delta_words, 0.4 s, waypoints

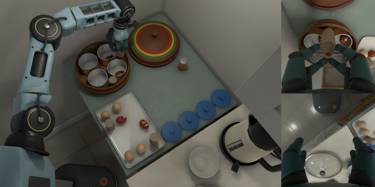R -41 799 -73, 0 100 0, 8 0 100, 112, tips 19 -66 131, 19 66 131, -19 66 131, -19 -66 131. L -111 897 596, -22 97 -14, 53 0 -85, 32, tips 18 23 131, 19 -25 131, -19 -8 126, -19 8 126. Base. Camera 1898, 0 93 38, 100 0 0

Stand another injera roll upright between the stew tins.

R right 0 L down 60 away 1 tipaway 0 close 14t500488497i500519494m500501499r500499499 B500500500
